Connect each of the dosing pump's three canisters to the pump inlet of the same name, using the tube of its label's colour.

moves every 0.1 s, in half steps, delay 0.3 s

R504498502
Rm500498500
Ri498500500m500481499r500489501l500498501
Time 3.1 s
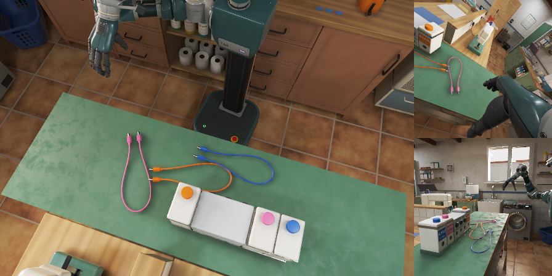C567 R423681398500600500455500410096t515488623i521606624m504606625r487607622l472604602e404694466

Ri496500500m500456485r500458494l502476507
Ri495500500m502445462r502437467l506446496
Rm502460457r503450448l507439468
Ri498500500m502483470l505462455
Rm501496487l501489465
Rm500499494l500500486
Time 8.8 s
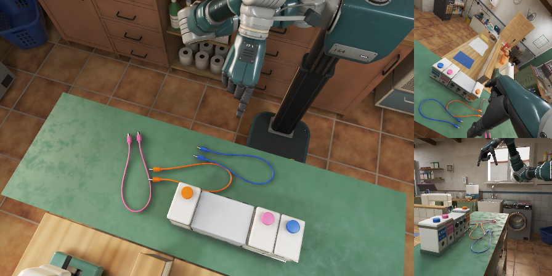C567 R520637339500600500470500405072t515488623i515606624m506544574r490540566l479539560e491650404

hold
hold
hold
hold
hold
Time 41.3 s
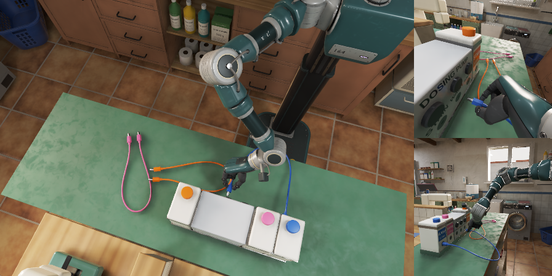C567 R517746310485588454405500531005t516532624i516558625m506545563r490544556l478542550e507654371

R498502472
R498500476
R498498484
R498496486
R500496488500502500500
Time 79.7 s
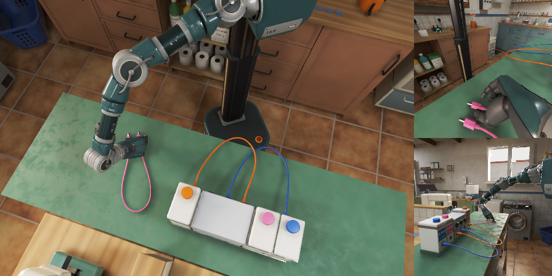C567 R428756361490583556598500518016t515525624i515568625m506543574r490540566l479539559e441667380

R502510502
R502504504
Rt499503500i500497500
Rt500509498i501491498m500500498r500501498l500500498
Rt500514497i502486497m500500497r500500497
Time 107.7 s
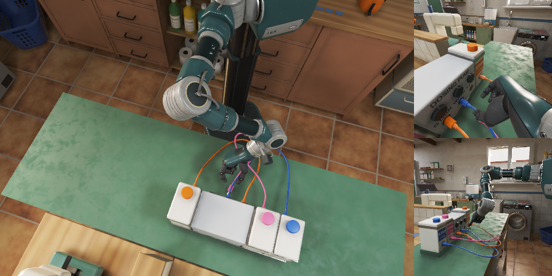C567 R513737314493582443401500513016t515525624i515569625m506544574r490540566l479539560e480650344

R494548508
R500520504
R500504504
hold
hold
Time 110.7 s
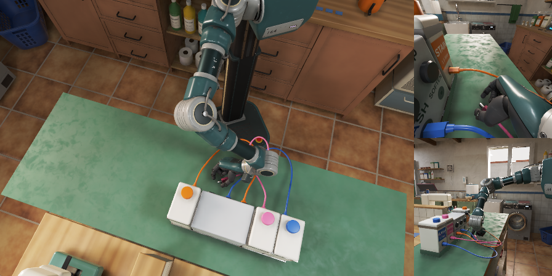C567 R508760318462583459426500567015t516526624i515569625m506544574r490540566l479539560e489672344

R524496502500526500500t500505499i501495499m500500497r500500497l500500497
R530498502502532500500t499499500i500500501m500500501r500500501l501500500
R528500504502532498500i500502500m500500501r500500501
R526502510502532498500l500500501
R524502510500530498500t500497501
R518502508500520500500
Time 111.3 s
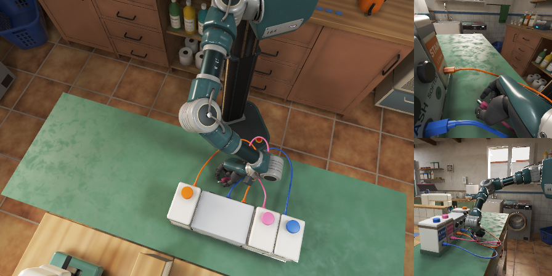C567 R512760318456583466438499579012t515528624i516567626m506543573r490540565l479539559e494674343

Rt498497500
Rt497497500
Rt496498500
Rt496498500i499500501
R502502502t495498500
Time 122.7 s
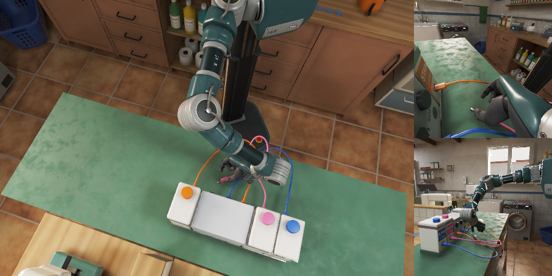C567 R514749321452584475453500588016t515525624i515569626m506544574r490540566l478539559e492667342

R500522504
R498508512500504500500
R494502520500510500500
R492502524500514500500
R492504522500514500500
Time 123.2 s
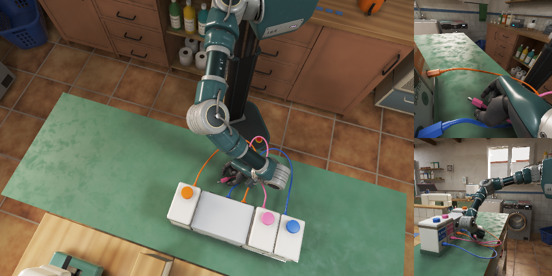C567 R516760320452584475453500588017t515524624i515570626m506544574r490540566l478539559e497673342

R496504512t499501500
R500506502
Rt498502500i499503500
R500506500
hold
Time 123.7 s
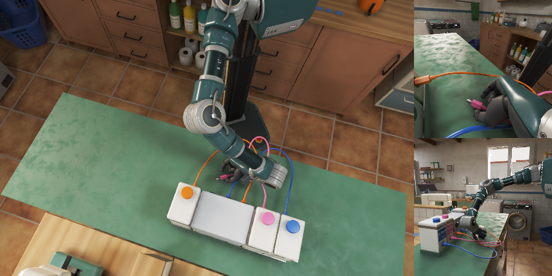C567 R514760324450584479461500592018t516523625i515568625m506544574r490540566l478539559e495674343

hold
Rt497500500
Rt499505500i500496500
hold
Ri500495500
Rt499506500i500494500
Ri500494500
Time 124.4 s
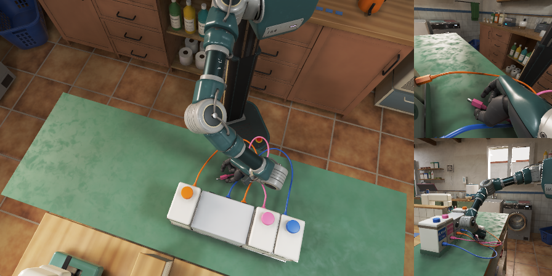C567 R515760323450584479461500592016t516525625i515570626m506544574r490540566l478539559e495674343

Rt499505499i500493499
Rt498506499i500491499
hold
Ri500492499
Rt500508497i501488496
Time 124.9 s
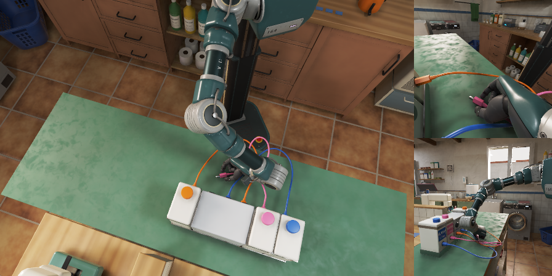C567 R515760324450584480462499592009t516531625i516567626m506544574r490540566l478539559e495674343

R500506500t502523491i504473489m500500497r500500497l501500498
R500502500t504536481i507462479
R500498502t504538479i508462478m500500497r500500497l501500497
R500496502i508462479m500500497r500500497
Rt504534482i507465481m500500497r500500497l500500498
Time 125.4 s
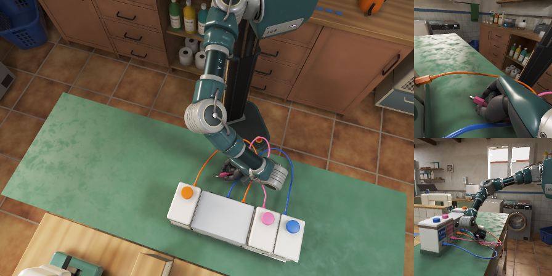C567 R514760324450584480462499592003t516535624i515562625m506544573r490540565l479539559e496674343

Rt503526488i505471487m500500497r500500497l500500498
Rt503519493i504478492m500500497r500500497l500501498
Rt503516494i503481493m500500497l500501498
R500492504t503517494m500500497r500501497l500501498
R502480504m500500497l500501498
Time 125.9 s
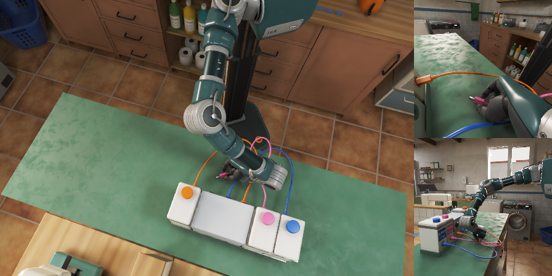C567 R514760323450584479461500592002t515536623i516562625m506544569r490540560l479539555e495674343

R500470504
R496462504m500501498r499501499l500501499
R490458502
R488458500
R490466500r500502499
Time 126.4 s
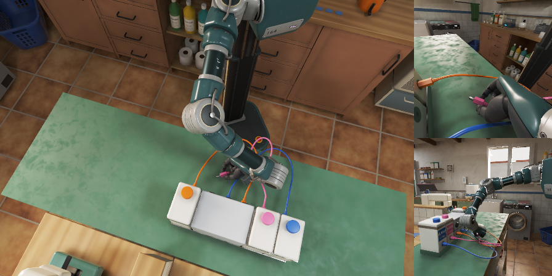C567 R514756324450584479461500592003t515535624i516562625m506544564r491541557l478541552e492671343

R494482502
hold
hold
hold
hold
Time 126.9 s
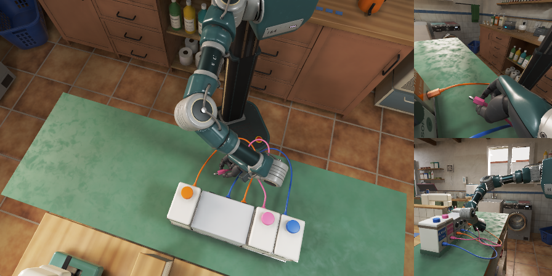C567 R512748323450584479461500592004t516535624i516562625m506545563r490543556l478542551e489667343

hold
Rt503519493i502482494
hold
hold
hold
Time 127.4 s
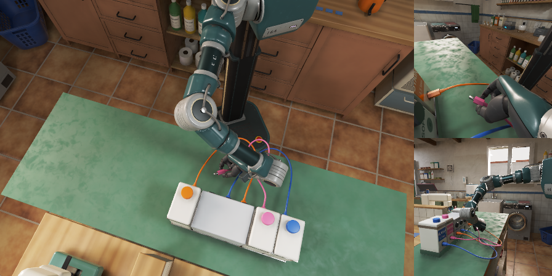C567 R512748323450584479462500592004t516535624i516561625m506545563r490543556l478542551e489667343

hold
hold
R496496496502480496500
R490492492504458494500
R486490490504446492500
R486490490504446494500
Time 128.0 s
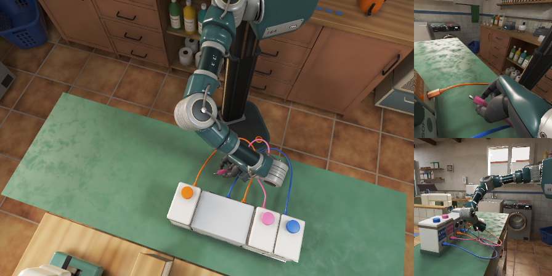C567 R512748323450584479461500592003t516535624i515562625m506545563r490543556l478542551e488666343

R486494488506446494500
R486496486506446494500e474472506
R486500486506448494500
R488500488506450496500
R490502490506458498500
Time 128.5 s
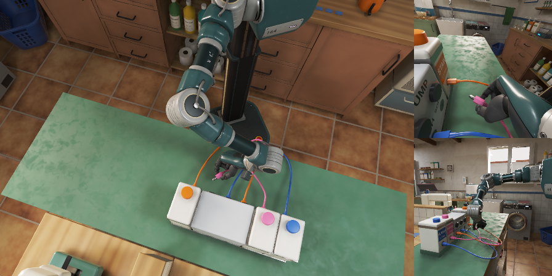C567 R509747319469588464424500565003t517535624i515562625m506545563r490543556l478542551e482660344

R492500492504466500500
R496500496504480500500
Rt500518493
hold
hold
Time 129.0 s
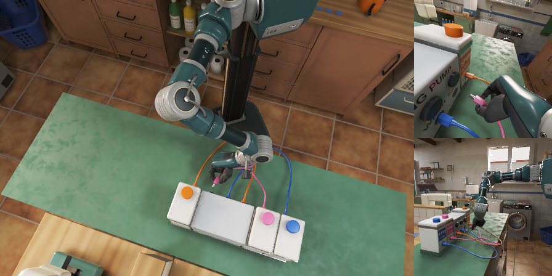C567 R506747316485591460406500534003t517535624i515562625m506545563r490543556l478542551e477657346

hold
hold
hold
hold
hold
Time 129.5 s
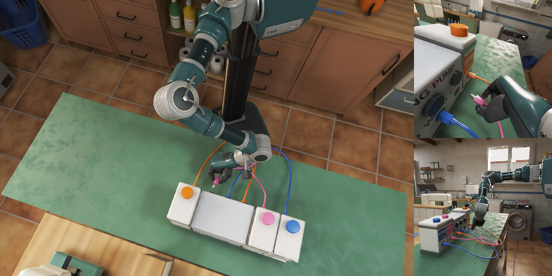C567 R506747316487591461405499531003t517535624i515562626m506545563r490543556l478542551e476657346

hold
hold
hold
Rt499517494
hold
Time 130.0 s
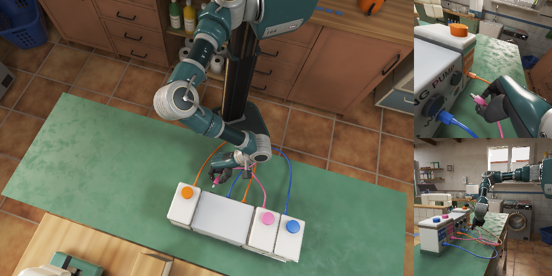C567 R506747316487591461405499531003t517535624i515562626m506545563r490543556l478542551e476657346

hold
hold
R500498500
R498500490510500496500
R496500478524498492500
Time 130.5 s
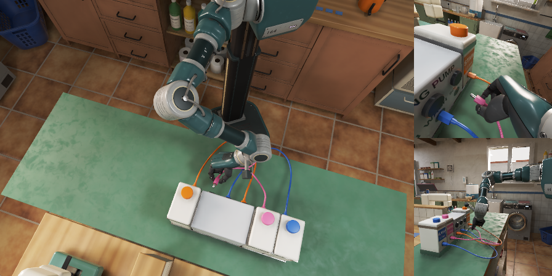C567 R506747316487591461405499531003t516535624i515562626m506545563r490543556l478542551e476657346

R496500470530498490500
R494500470530496490500i503481493
R494500474518498494500t500521492i504477491
R492500476t501525489i505474488
R494500478t502529487i506470486
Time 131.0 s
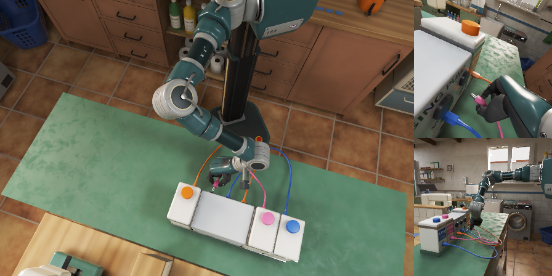C567 R505748311492597475405500530003t516535624i515562626m506545563r490543556l478542551e476656347

R494500482t502525489i505474488
R496498490500500500500t502513495i502487495l500500499
Rt502509496i502491496
Rt502510496i502490496
Rt502511496i502489496
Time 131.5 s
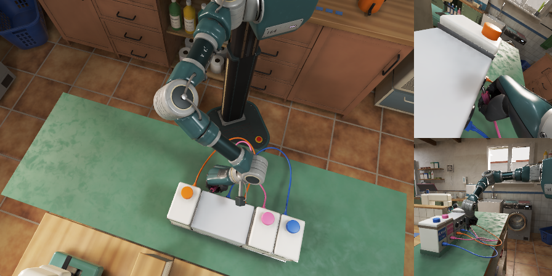C567 R504748305494598481405500530000t515543621i517552622m506545563r490543556l478542551e476656346

hold
R504500508498502502500
R506502518494506504500t501512496i502488495
R512508530488512508500
R516514538482520510500
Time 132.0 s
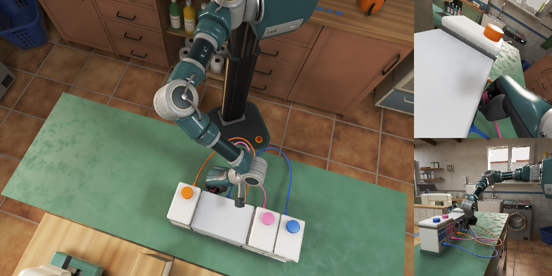C567 R503748305494598481405500530000t515542622i517552623m506545563r490543556l478542550e476656346

R518520540480526512500t502513495i502487495
R516524540478530514500
R514524538476530514500i502486494
R514524536476530514500
R514522532478530514500t502514495
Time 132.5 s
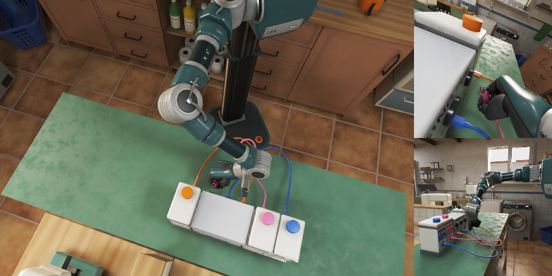C567 R506752312483594470411497545000t515543622i518552624m506545563r490543556l478542550e482661344

R514522526478528514500t501516493i500484492
R512520520480524512500t502520491i501480490
R510516516484520510500t503523488i501477487
R506510510488514506500
Rt505520491i503480490
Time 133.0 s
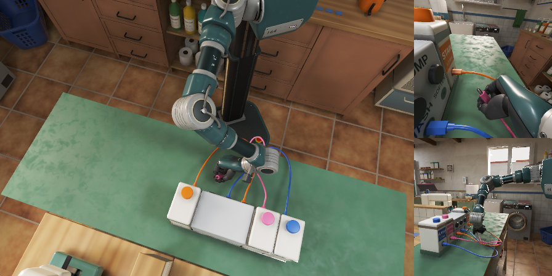C567 R508757318464584460424498565000t516543623i520552624m506545562r490543556l478542550e489668343

Rt506521490i504479489
Rt506523489i504477488
hold
R502500502500500502500t504518492i503482491
R502500504t502506498i501494498
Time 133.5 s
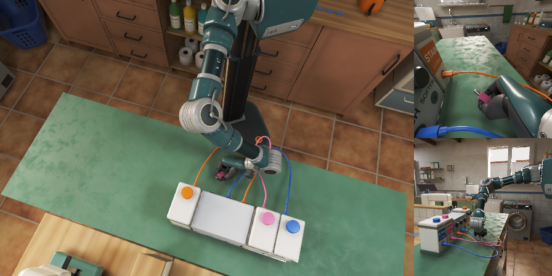C567 R509759320456579457431500572000t514543622i517552624m506545562r490543556l478542550e492671343

R502502504t500499500i499501500
Rt500499500i498501500
Rt500498500i499501500
Rt500498500i499502500
Rt500493500i499506500m500500502r500499501l500499501
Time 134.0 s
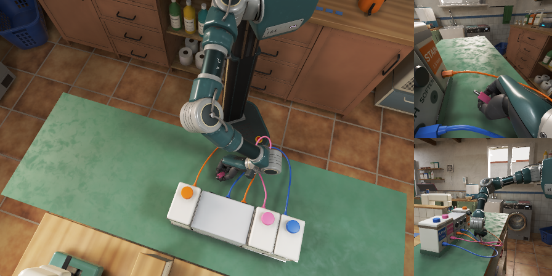C567 R509760320455579458431499572000t514542623i518553625m506545563r490543556l478542550e493672343

Rt501487501i499513500m500501504r500499502l501497503
Rt501487501m500500505r500498506l500499504
Rt501491501i499508501m500498508r500499504l501499503
Rm500497505r500497504l501500506
Rm500500502r500499505l501499504
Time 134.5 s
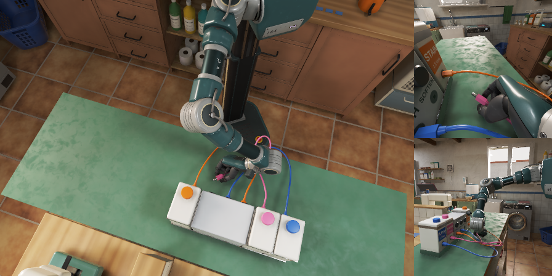C567 R509760320455579458431499572003t514535623i516560625m507545565r490542557l478540552e493672343

Rt500499500m500500502l500500504
R502498504500502500500t500503500i500497500m500500503r500501503l500500502
R504498506498512502500t500505500i500494500
R508500508496522502500i500494500
R512502510496528504500t500504501i501494500
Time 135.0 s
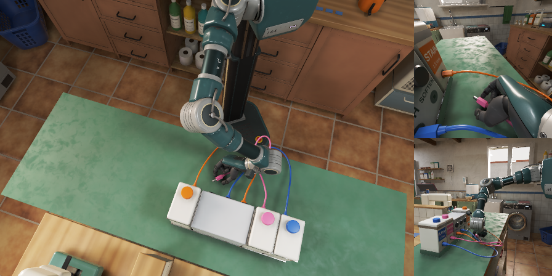C567 R509760320455579458431499572016t515526624i515569626m507544571r490540565l479539558e493672343

R512502510496530504500i501494500
R508500508496520504500t500504500i501494500
Rt500507498i501493498
R502500504500502500500t501523491i503479491m500500498r500500498l500500498
Rt502531487i505472486m500500497r500500497l501500497
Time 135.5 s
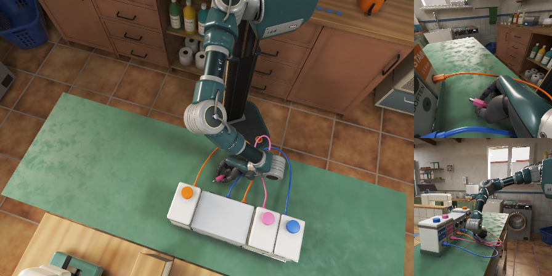C567 R511760322445576466447500585006t516530625i516561626m507543574r490540566l479539560e496675343

R502498502t501523491i504478490m500500497
Rt501518494i503482493m500500497r500500497l501501497
Rm500500497r500500497
Rm500500497l500500498
Rm500500497r500500497l500500498
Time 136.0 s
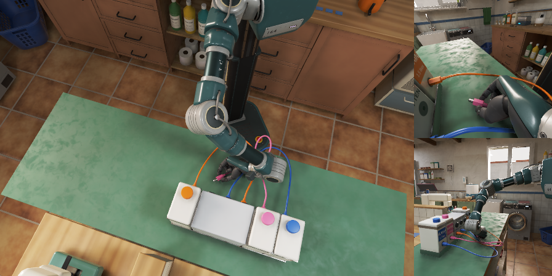C567 R511760322444576467449500586003t515533624i516560625m507543571r490540563l479539557e496675343

R500496502500494500500
R498488500502484498500m500500497r500501497l500501498e494482496
R496480500504472496500
R494478498506464496500m500500497l500501498
R492480494506462496500t501518493m500501498r499501499
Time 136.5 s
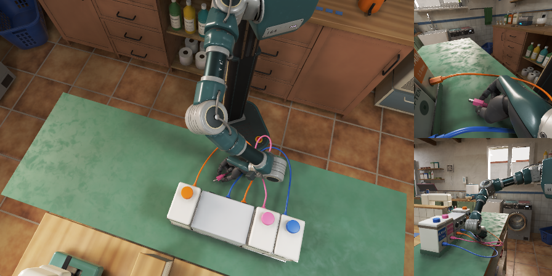C567 R511759322446577464445500583004t515533624i516560626m507544567r490540558l479540553e496674343

R488478488506462496500
R486474484506460496500
R484468482506460494500m500501499r500502499
R484466482506462494500
R484468482506464496500
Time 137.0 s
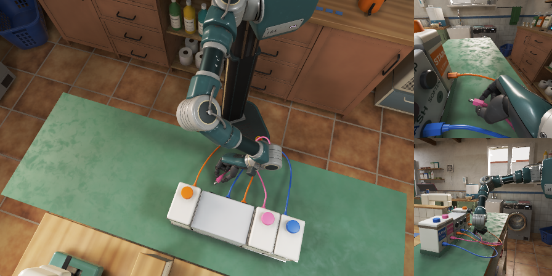C567 R509755319461580454423499564004t515533624i516560625m507545564r490542557l478541551e491668342

R486474484506468498500
R490480488504474498500
R496486494502482498500
hold
hold
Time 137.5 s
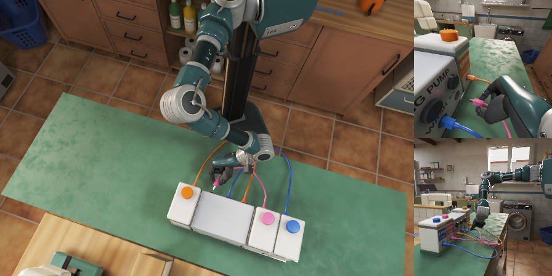C567 R505747314481584450406500535005t515533624i516560625m507545563r490543556l478541551e480657345

R502500502500500500500
hold
hold
hold
hold
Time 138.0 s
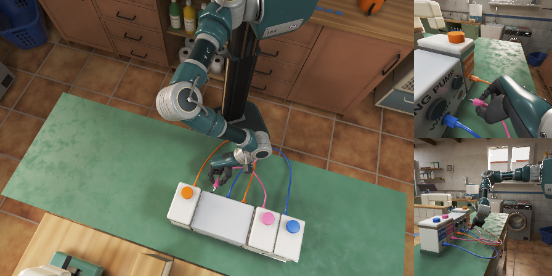C567 R505747313484585449405500531005t515533624i516560625m507545563r490543556l478541551e478656345

hold
hold
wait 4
R494496490
R486496478498500500500
R486498474
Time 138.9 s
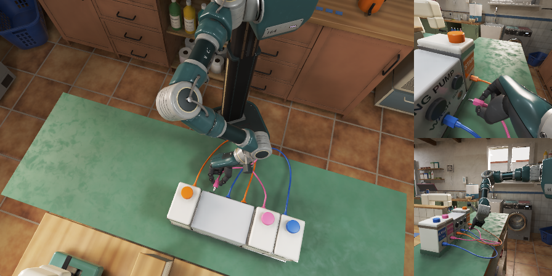C567 R505747313484585449405500531005t515533624i516560625m507545563r490543556l478541551e478656345

R490500478
R496498484e492508504
R498496488e490516506
R498496490500502500500
R496496488498506500500
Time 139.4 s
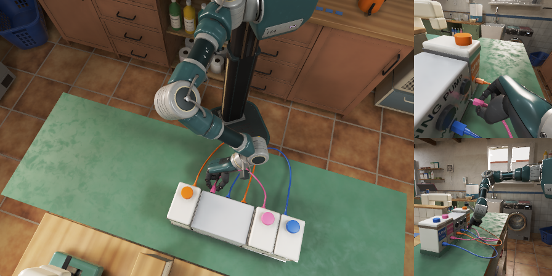C567 R502746308484584449405500531005t515533624i516560625m507545563r490543556l478541551e477656346

R498498486498512500500
R500498484500516500500t503520493i504479491
R502498482500516500500t505524491i505476489
R504498480498516500500t506528488i506472486
R502498480498514500500t507531486i506469483
